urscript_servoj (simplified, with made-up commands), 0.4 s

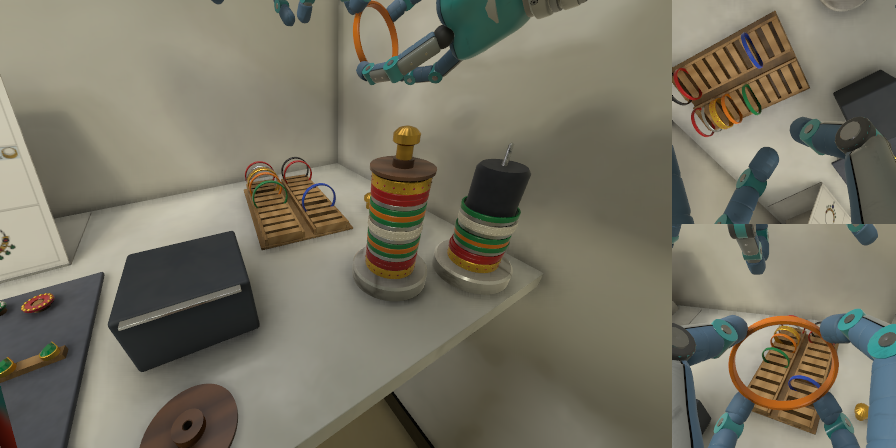R joints 67 14 -52 93 64 -34 138, 448 196 1085, 18 95 -26, 63 -32 -71, 63, tips 0 -38 123, 38 0 123, 0 38 123, -38 0 123. L joints 90 74 -64 101 -74 100 -54, 449 312 1116, 2 -1 -100, -24 -97 0, 15, tips 0 15 123, 96 0 109, 0 -14 123, -91 0 113. Torso joints 448. Base. Head 34 31. Camera 151 51 1064, 70 48 -52, 56 -83 0
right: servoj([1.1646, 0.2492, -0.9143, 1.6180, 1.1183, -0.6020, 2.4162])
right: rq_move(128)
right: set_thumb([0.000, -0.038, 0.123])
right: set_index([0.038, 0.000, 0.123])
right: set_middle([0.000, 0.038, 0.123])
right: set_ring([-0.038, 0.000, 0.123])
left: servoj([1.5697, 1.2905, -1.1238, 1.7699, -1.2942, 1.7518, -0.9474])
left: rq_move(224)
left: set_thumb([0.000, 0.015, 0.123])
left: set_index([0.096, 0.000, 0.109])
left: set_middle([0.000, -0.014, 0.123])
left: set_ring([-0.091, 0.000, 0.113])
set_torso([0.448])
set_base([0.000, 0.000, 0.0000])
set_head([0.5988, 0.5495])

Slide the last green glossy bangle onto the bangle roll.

right: servoj([1.3075, 0.3187, -0.9400, 1.5990, 1.2209, -0.8706, 2.5238])
right: rq_move(158)
right: set_thumb([0.000, -0.035, 0.122])
right: set_index([0.032, 0.000, 0.122])
right: set_middle([0.000, 0.032, 0.122])
right: set_ring([-0.033, 0.000, 0.122])
left: servoj([1.4501, 1.3535, -1.1352, 1.8037, -1.3583, 1.6467, -1.1045])
left: set_index([0.097, 0.000, 0.108])
left: set_ring([-0.095, 0.000, 0.109])
set_base([0.000, 0.000, 0.0004])
